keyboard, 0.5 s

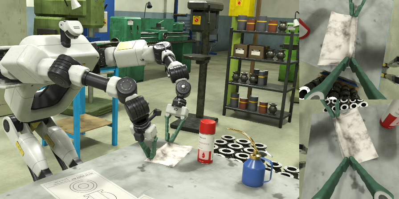R 26 556 1362, 24 88 40, 84 2 -55, 0. L 113 557 1549, -24 87 -44, -89 -2 45, 2. Camera 1386, 1 23 97, 100 -4 0

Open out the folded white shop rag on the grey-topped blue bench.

R> a38 r98 s3 k2 e2 j1 z3 L> a29 r97 s14 e3 z3
